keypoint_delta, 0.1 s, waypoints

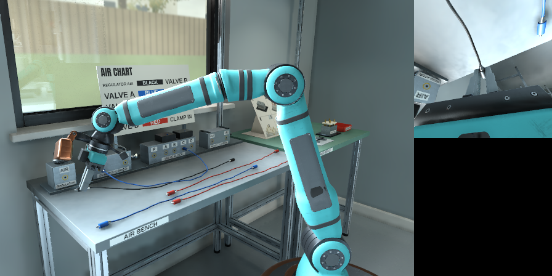R -387 405 942, -36 91 -19, 47 0 -88, 13. Camera 483, 0 25 97, 100 -1 0

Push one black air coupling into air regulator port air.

R488481507501501519479501537
